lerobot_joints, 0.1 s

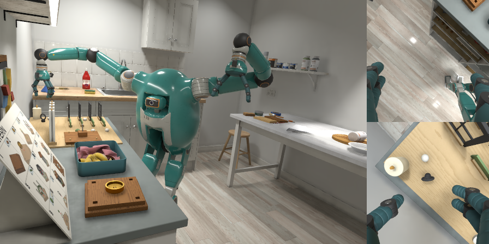R joints 67 121 -70 76 -61 82 53, 299 -690 180, 0 1 -100, -19 98 1, 73, tips 0 -46 146, 12 44 147, -12 45 147. L joints 117 125 -67 116 -66 100 -67, 325 453 338, 30 0 -95, 0 -100 0, 126, tips 0 75 145, 12 -74 147, -12 -74 147. Torso joints 451. Base. Camera 1352 666 451, -90 -36 -23, -39 91 10
{"right_j1.pos": 66.6, "right_j2.pos": 121.0, "right_j3.pos": -69.9, "right_j4.pos": 75.8, "right_j5.pos": -61.1, "right_j6.pos": 82.3, "right_j7.pos": 52.7, "right_grip.pos": 58, "right_thumb_x.pos": 0.0, "right_thumb_y.pos": -45.8, "right_thumb_z.pos": 145.7, "right_index_x.pos": 11.5, "right_index_y.pos": 44.4, "right_index_z.pos": 146.6, "right_middle_x.pos": -11.5, "right_middle_y.pos": 44.5, "right_middle_z.pos": 146.7, "left_j1.pos": 117.1, "left_j2.pos": 124.7, "left_j3.pos": -66.6, "left_j4.pos": 116.3, "left_j5.pos": -66.1, "left_j6.pos": 100.5, "left_j7.pos": -67.0, "left_grip.pos": 100, "left_thumb_x.pos": 0.0, "left_thumb_y.pos": 75.1, "left_thumb_z.pos": 145.4, "left_index_x.pos": 11.5, "left_index_y.pos": -74.1, "left_index_z.pos": 146.5, "left_middle_x.pos": -11.5, "left_middle_y.pos": -74.1, "left_middle_z.pos": 146.5, "t1.pos": 450.8, "forward.pos": 0.0, "left.pos": 0.0, "turn_left.pos": 0.0}

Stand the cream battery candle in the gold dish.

{"right_j1.pos": 64.4, "right_j2.pos": 117.3, "right_j3.pos": -73.8, "right_j4.pos": 65.3, "right_j5.pos": -58.5, "right_j6.pos": 80.5, "right_j7.pos": 44.1, "right_grip.pos": 59, "right_thumb_x.pos": 0.0, "right_thumb_y.pos": -46.7, "right_thumb_z.pos": 145.7, "right_index_x.pos": 11.5, "right_index_y.pos": 44.7, "right_index_z.pos": 146.6, "right_middle_x.pos": -11.5, "right_middle_y.pos": 45.1, "right_middle_z.pos": 146.6, "left_j1.pos": 117.1, "left_j2.pos": 124.7, "left_j3.pos": -66.5, "left_j4.pos": 116.3, "left_j5.pos": -66.1, "left_j6.pos": 100.5, "left_j7.pos": -66.9, "left_grip.pos": 100, "left_thumb_x.pos": 0.0, "left_thumb_y.pos": 75.1, "left_thumb_z.pos": 145.4, "left_index_x.pos": 11.5, "left_index_y.pos": -74.1, "left_index_z.pos": 146.5, "left_middle_x.pos": -11.5, "left_middle_y.pos": -74.1, "left_middle_z.pos": 146.5, "t1.pos": 450.8, "forward.pos": 0.1, "left.pos": 0.1, "turn_left.pos": 0.0}
